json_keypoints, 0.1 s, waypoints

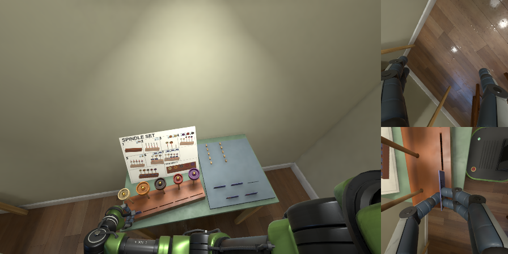R 305 250 904, 22 -20 -95, -97 -18 -19, 0, tips 0 -12 146, 12 2 142, -12 2 142. L 112 751 825, 30 29 -91, -71 -57 -41, 126, tips 0 75 145, 12 -74 147, -12 -74 147. Base. Head -9 49. Camera 108 -2 1717, 65 -10 -75, -15 -99 1
{"right": {"points": [278.7, 273.6, 1018.8, 315.1, 251.5, 906.1, 295.8, 248.0, 902.4], "thumb": [0.0, -11.7, 145.6], "index": [11.5, 2.0, 142.1], "middle": [-11.5, 2.2, 141.7]}, "left": {"points": [75.8, 716.2, 934.0, 60.1, 709.0, 794.6, 163.5, 792.6, 855.2], "thumb": [0.0, 75.2, 145.4], "index": [11.5, -74.1, 146.5], "middle": [-11.5, -74.1, 146.5]}, "base": [0.0, 0.0, 0.000], "head": [-0.151, 0.850]}

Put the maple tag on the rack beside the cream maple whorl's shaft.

{"right": {"points": [278.6, 271.5, 1019.1, 314.9, 249.6, 906.4, 295.6, 246.1, 902.7], "thumb": [0.0, -3.9, 142.4], "index": [11.5, -2.0, 140.3], "middle": [-11.5, -1.1, 140.1]}, "left": {"points": [75.8, 714.3, 935.3, 60.0, 707.5, 795.9, 163.4, 791.0, 856.7]}, "base": [-0.5, 9.1, 0.000]}
